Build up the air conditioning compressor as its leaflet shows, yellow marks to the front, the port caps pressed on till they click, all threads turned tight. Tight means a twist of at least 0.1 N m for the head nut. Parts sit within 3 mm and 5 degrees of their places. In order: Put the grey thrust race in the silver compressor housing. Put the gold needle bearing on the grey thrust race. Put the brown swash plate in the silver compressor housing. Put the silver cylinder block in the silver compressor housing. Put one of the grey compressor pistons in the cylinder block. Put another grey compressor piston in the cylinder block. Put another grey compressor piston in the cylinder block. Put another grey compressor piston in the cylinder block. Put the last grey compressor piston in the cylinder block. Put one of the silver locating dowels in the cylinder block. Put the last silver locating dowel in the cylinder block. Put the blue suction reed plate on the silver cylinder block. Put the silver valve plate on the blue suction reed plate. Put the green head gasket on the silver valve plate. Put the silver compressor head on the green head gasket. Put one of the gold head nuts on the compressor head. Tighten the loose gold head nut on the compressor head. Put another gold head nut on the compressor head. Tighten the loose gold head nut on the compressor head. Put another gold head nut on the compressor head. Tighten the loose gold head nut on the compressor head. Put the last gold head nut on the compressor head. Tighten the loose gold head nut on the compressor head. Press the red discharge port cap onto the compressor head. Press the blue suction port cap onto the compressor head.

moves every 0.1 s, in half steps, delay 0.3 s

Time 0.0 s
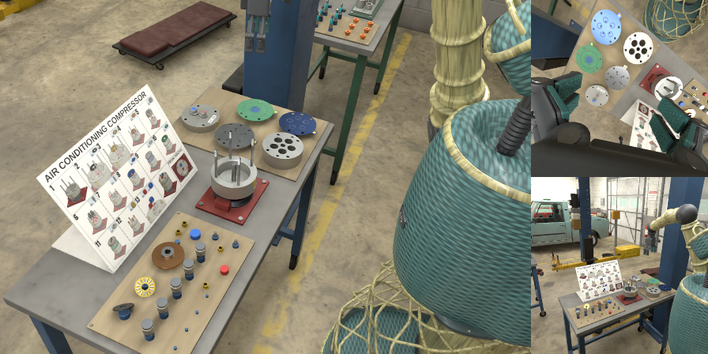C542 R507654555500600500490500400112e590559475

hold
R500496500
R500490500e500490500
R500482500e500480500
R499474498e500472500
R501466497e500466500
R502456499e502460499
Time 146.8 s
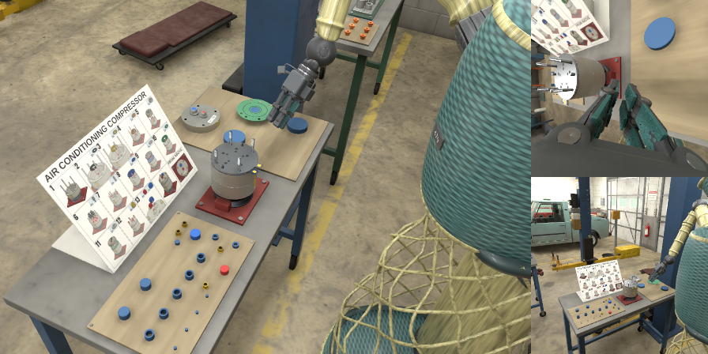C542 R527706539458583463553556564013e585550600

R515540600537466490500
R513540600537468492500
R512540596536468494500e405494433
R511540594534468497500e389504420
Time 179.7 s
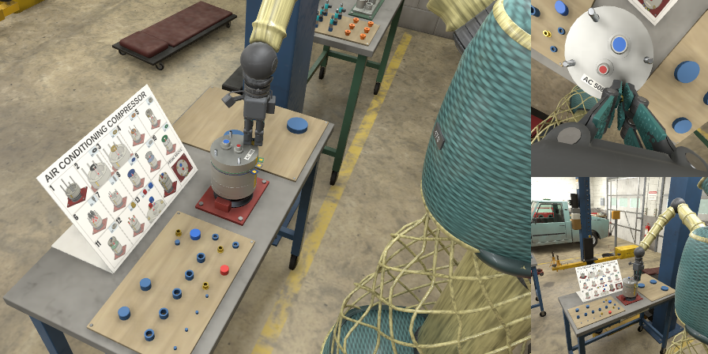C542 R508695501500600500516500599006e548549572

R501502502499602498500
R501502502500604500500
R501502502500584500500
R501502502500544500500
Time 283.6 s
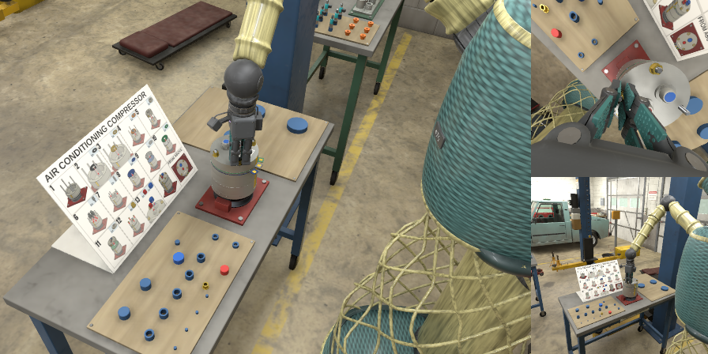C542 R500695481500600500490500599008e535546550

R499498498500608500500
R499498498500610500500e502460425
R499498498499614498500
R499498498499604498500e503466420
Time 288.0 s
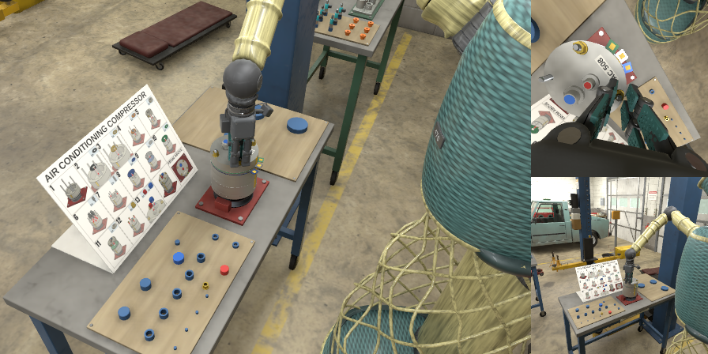C542 R499695481500600500514500401017e537565569

R499498498498602499500
R499498498498602501500
R499498498500602500500
R499498496500602500500e500474475
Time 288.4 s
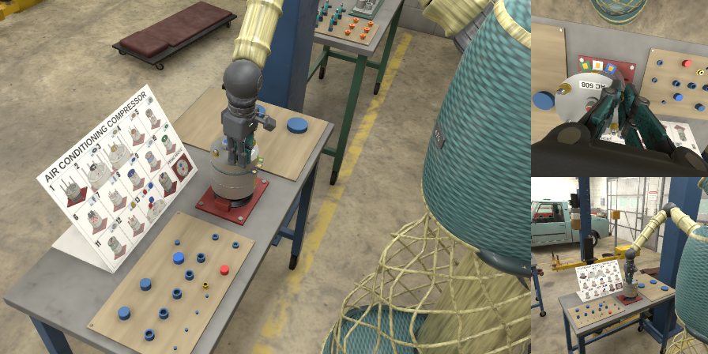C542 R500695481500600500433500426008e536557562

R499498496498602501500
R499498496498602501500
R499498498498600499500
R499498496498600499500e498470469
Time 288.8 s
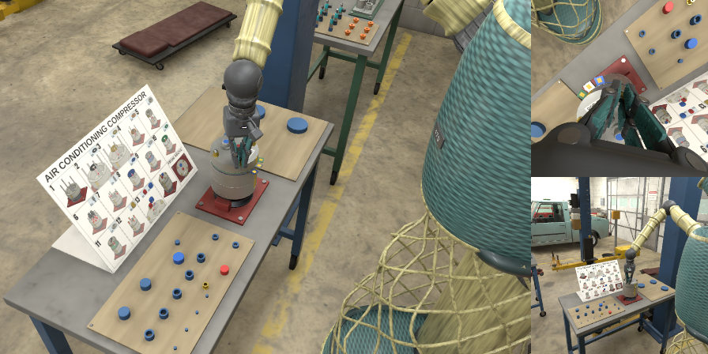C542 R500695481500600500401500486008e536554559

R499498496500602500500
R499498496500602500500
R499498496500604500500
R499496496498604501500
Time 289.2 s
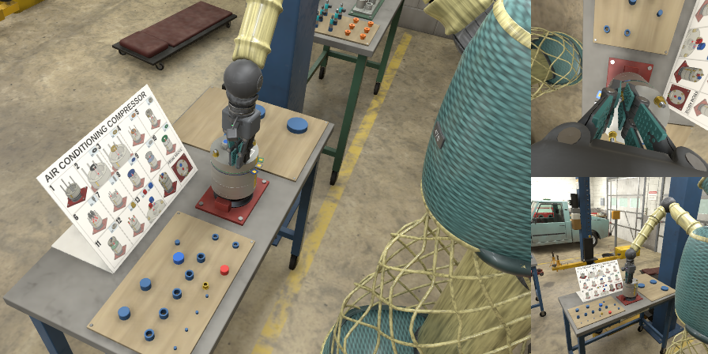C542 R500695481500600500419500559008e535548553

R499496496498608499500e502462446
R499496496498610499500
R501496496500612500500
R499496496500614500500
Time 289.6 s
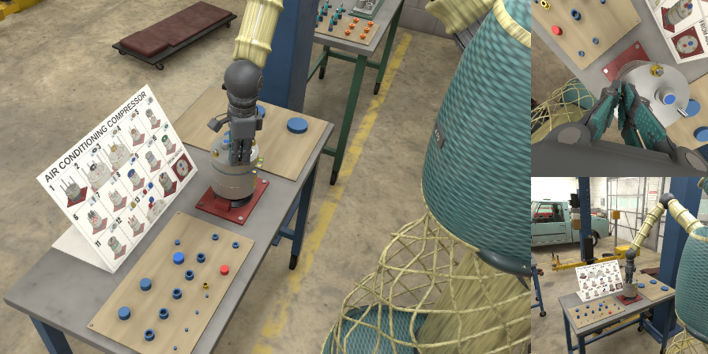C542 R500695481500600500487500599008e535542544

R499496496500600500500e503472441
R499496496500576500500
R499496496498562501500
R499496496498556501500
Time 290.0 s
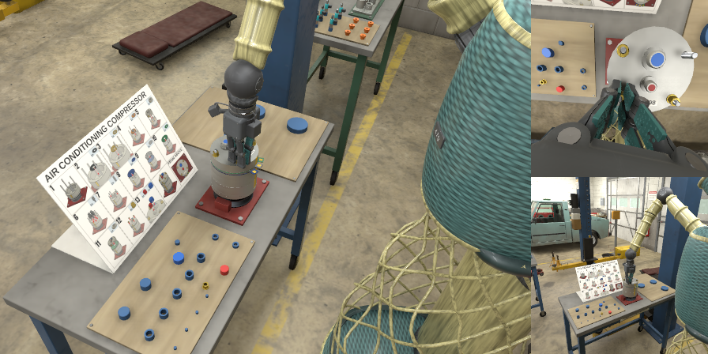C542 R500696481500600500566500575008e535533528

R499496496500556500500
R499496496500556500500
R499496496500556500500
R499496496498556501500
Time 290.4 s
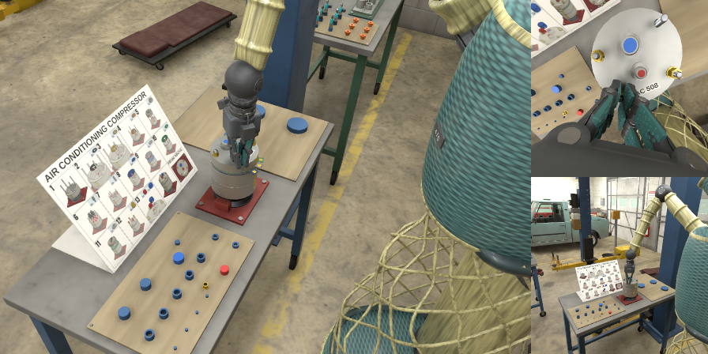C542 R500696481500600500593500536008e535530519

R499496496498540501500
R499496496500516500500
hold
hold
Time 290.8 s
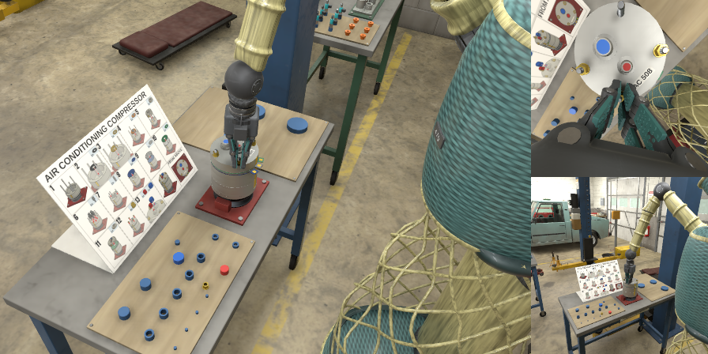C542 R500696481500600500600500495008e536527510

R500500500500500500500
hold
hold
hold
R499498498500450500510
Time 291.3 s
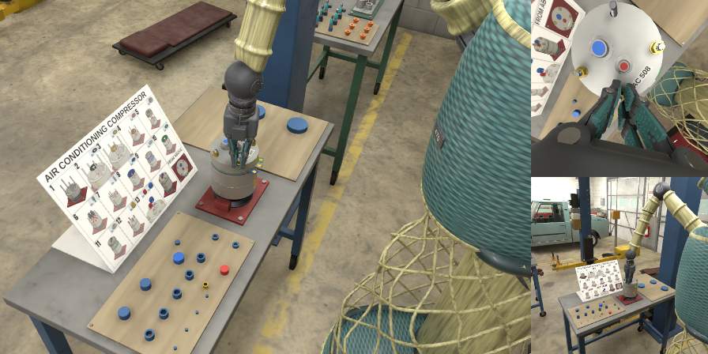C542 R500696481500600500600500491008e536527509

R501496496501402502500
R499498498501388502500
R500500500500386500500
R500500500500386500500e497538588
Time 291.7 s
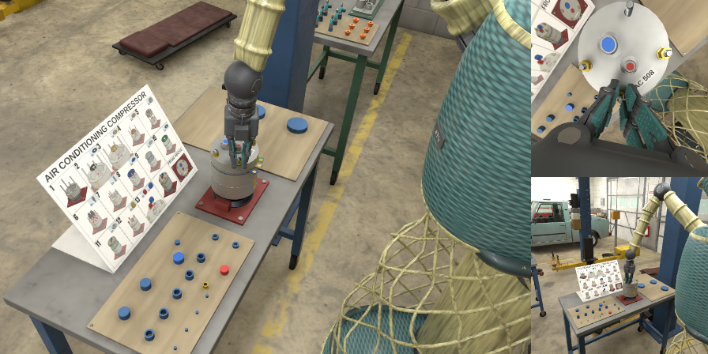C542 R500695480500600500596500527018e536528516

R500500500501388502500
R502500499502390501500
R501500498502396501500
R500500500500434500500
